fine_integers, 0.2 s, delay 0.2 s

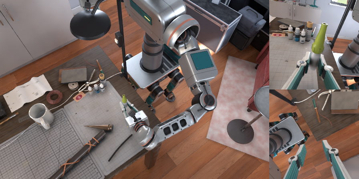R 415 -55 291, 0 1 -100, 95 -30 0, 46. L 515 365 91, -13 -92 -38, -99 14 -1, 20. Camera 744 804 1107, -27 -41 -87, -81 58 -2
41462,-5486,29079,-25288,-18562,-46,4592,51521,36526,9132,13599,-15778,9218,2032

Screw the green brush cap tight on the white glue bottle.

41449,-5506,29081,-25310,-18568,-33,4592,51189,46678,4064,15240,-14425,10441,0
